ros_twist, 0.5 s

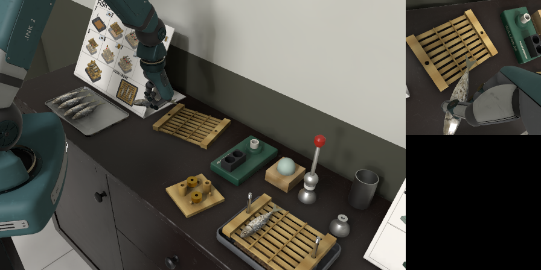R 335 368 971, -55 25 -80, 72 -34 -60, 0, tips 50 33 122, 20 48 121, 5 40 64. Base. Camera 343 -625 1597, 12 79 -60, 99 -15 1

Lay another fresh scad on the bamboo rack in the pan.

twist: {linear: {x: 0.073, y: -0.074, z: 0.014}, angular: {x: -0.02, y: 0.00, z: -0.65}}
gripper: {position: 0.001}
thumb: {thumb_x: 0.000, thumb_y: 0.000, thumb_z: 0.000}
index: {index_x: 0.000, index_y: 0.000, index_z: 0.000}
middle: {middle_x: 0.000, middle_y: 0.000, middle_z: 0.000}
cmd_vel: {linear: {x: 0.000, y: 0.000}, angular: {z: 0.000}}
